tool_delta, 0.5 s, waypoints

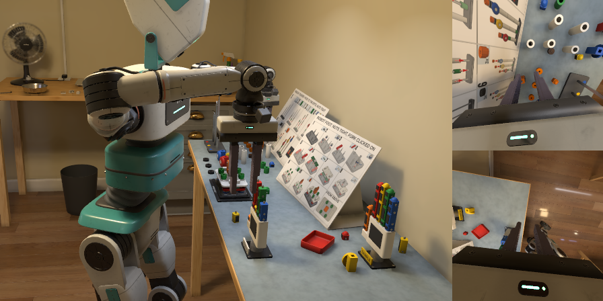R 61 435 1022, 0 100 0, -98 0 -19, 36. L 193 604 2080, -1 100 -1, -85 -1 -53, 36. Base. Camera 1553, 2 32 95, 100 -5 0

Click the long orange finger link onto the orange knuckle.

R500500500500500500500 L464476512502498499500 B500500500
